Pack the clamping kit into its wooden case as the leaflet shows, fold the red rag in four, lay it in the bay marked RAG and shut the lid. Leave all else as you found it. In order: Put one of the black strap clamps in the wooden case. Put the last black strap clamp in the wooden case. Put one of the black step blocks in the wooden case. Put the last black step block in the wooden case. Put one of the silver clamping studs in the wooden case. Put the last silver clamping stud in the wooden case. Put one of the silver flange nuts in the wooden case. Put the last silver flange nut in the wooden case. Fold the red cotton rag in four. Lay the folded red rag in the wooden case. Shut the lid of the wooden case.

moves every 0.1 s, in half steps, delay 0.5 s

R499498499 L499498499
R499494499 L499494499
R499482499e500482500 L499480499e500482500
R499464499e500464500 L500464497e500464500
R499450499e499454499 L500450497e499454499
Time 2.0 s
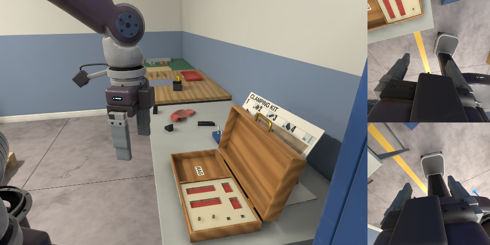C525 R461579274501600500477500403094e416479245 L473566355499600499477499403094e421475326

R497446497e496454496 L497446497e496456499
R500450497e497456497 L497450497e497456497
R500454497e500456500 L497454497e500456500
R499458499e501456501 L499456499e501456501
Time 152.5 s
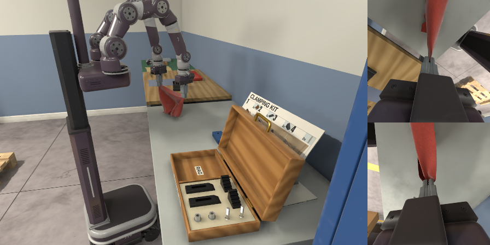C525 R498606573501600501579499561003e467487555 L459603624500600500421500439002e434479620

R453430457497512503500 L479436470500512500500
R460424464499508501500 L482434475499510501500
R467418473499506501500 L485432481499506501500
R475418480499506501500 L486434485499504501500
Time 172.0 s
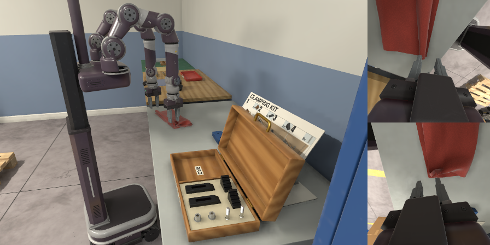C525 R486637548500600500588500548035e478513544 L449638606499600500413500451035e443513606

R492500536 L526500518
R493498537 L531500520
R493498537 L531498520
R492500536 L529498518
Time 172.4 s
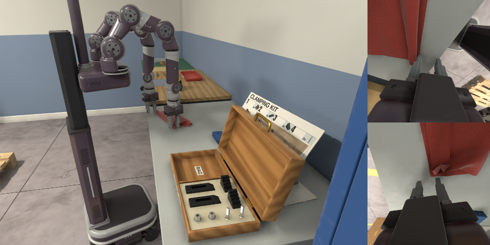C525 R486644546500600500588500548035e477519544 L447645604499600500413499451035e444519605

R492500536 L529498518
R496498523
R498498496 L499498499
R503500476 L480500490
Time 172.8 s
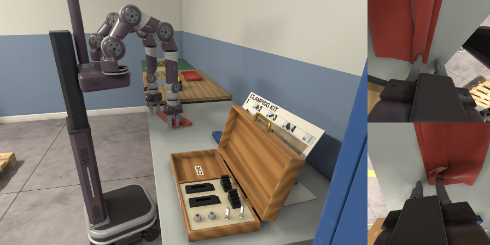C525 R486644553500600500588500548035e476519550 L453646608499600500412499452035e446520609

R506502470 L477502487
R504506477 L482504490
R502510489 L490510496
R500510497 L496512499
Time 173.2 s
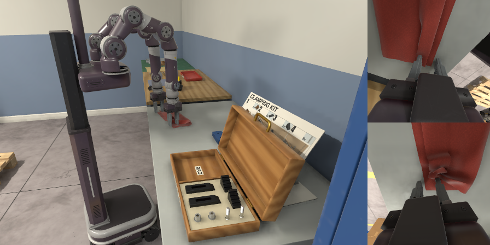C525 R485645559500600500588500548035e476519554 L458646611499600500413499451035e447520611

R499506501
hold
hold
hold
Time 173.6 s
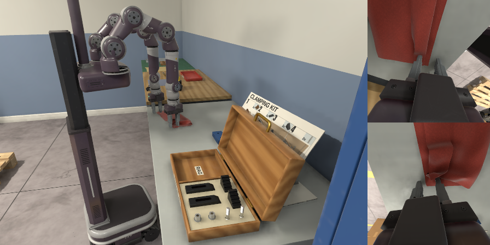C525 R486646554500600500588500548035e478521550 L455647609500600500412500452035e446521609

L502502504496500510500
L506498508491500519500
L519498512
L526500516495500506500
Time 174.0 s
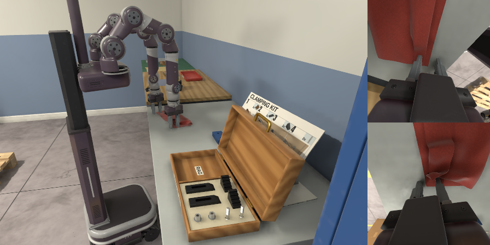C525 R486647554501600500588499548034e477521550 L455647609501600500413501452035e446521609

L531502517
L529502518
L531502520
L528500517
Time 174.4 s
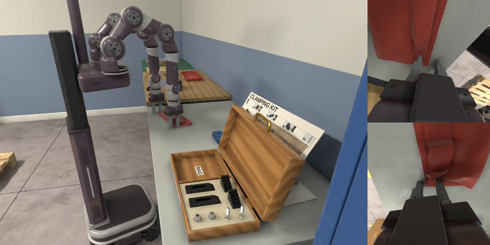C525 R486647554501600500588499548034e477521550 L456646609494600497413493452034e445522612

L515492508
L497482500501500499500
L481484491504500496500
L469494483504500493500
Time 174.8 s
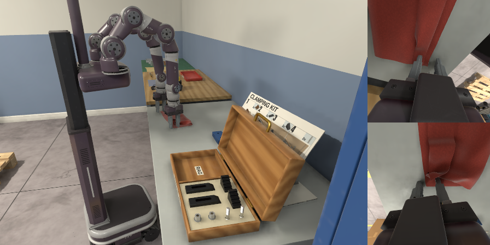C525 R486647554501600500588499548034e477521550 L462646613493600496413491452034e447523615

L463500478505500491500
L465502479505500491500
L477506487503500494500
L484512494
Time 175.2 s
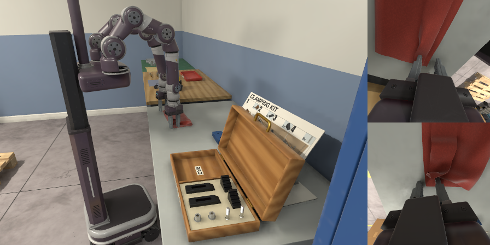C525 R487647554501600500588500548034e477521550 L465644614493600496413492452035e446521615

L494510497
hold
hold
hold
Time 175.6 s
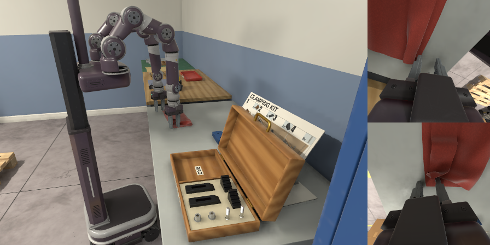C525 R487647554501600500588499548034e477521550 L458644610499600500413499452035e445519611

L497478500500500500510
L500460503500502500500
L515464513500508500500
L533482527500516500500
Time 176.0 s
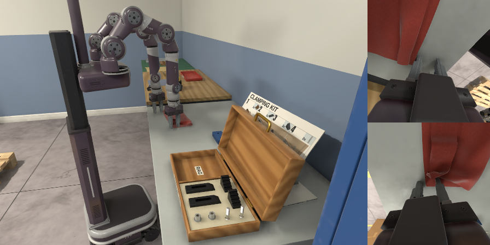C525 R487647554501600500588499548034e477521550 L457646610499600500413499451035e445521610

L544494535500522500500
L544500535500522500500
L534508525501516499500
L518518513501508499500
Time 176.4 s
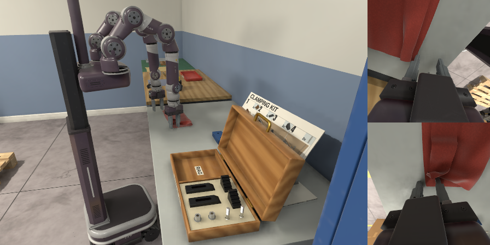C525 R487647554501600500588499548035e477521550 L459640612500600500411500455045e444515611

L504524504501504499500
L500526500
L499516499
hold
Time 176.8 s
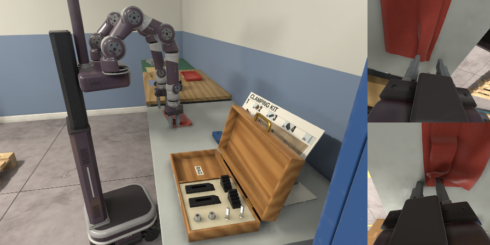C525 R487647554501600500588499548034e477521550 L467641617499600499406499467045e446517616

L500498500
hold
hold
hold
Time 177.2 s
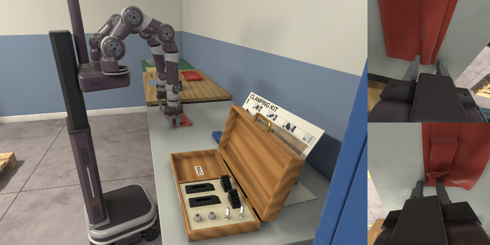C525 R487647554501600500588499548034e477521550 L468646618500600500405500468045e447522617

L499500501500500500460
L497500500500500500460
L497498500500500500473
hold
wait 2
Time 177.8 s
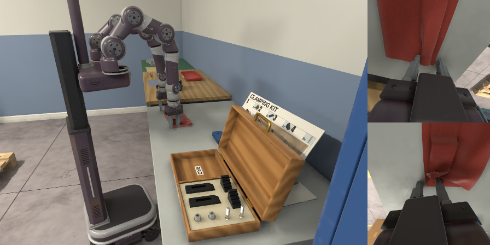C525 R487647554501600500588499548034e477521550 L468646618500600500405500468027e447522617

hold
L509476502
L520454507
L532448510
L539454514
L548466516
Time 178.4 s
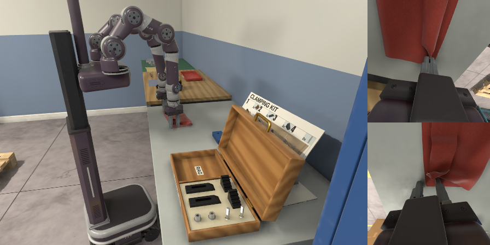C525 R487647554501600500588499548034e477521550 L468646618500600500405500468002e447522617

L556476518
L560492520
L558506520
L558518520
